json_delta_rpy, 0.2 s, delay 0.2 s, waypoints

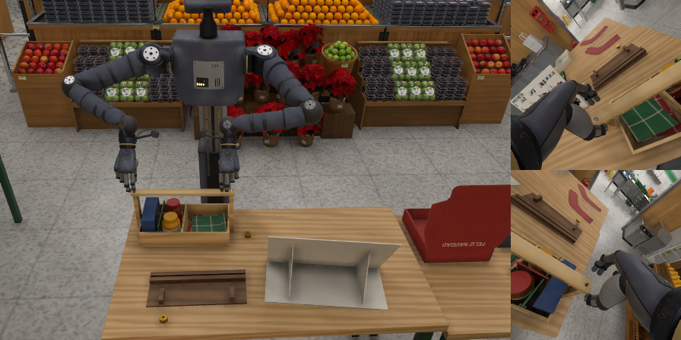R 452 -279 236, 0 0 -100, 100 0 0, 48, tips 15 15 124, 24 78 126, 7 78 125, -10 41 66, -21 39 59. L 451 67 236, 0 0 -100, -100 0 0, 48, tips 15 -15 124, 24 -78 125, 6 -78 125, -10 -41 66, -21 -39 59. Base. Camera 1836 111 1231, -83 4 -56, 4 100 2

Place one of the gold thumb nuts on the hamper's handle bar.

{"right": {"position": {"x": 0.3, "y": 0.7, "z": 4.2}, "rotation": {"roll": 0.0, "pitch": 0.1, "yaw": 0.0}, "grip": 0.51, "thumb": {"thumb_x": 0.0, "thumb_y": 0.1, "thumb_z": 0.0}, "index": {"index_x": 0.0, "index_y": 0.7, "index_z": 0.0}, "middle": {"middle_x": 0.0, "middle_y": 0.1, "middle_z": 0.0}, "ring": {"ring_x": 0.0, "ring_y": 0.0, "ring_z": 0.1}, "little": {"little_x": 0.2, "little_y": 0.0, "little_z": 0.2}}, "left": {"position": {"x": 0.5, "y": -0.4, "z": 3.8}, "rotation": {"roll": 0.2, "pitch": 0.2, "yaw": 0.7}, "thumb": {"thumb_x": -0.7, "thumb_y": 0.2, "thumb_z": 0.0}, "index": {"index_x": 0.0, "index_y": -0.1, "index_z": 0.0}, "middle": {"middle_x": 0.0, "middle_y": -0.1, "middle_z": 0.0}, "ring": {"ring_x": 0.0, "ring_y": 0.0, "ring_z": 0.1}, "little": {"little_x": 0.3, "little_y": -0.1, "little_z": 0.2}}, "base": {"forward": 0.3, "left": 0.0, "turn_left": 0.0}}
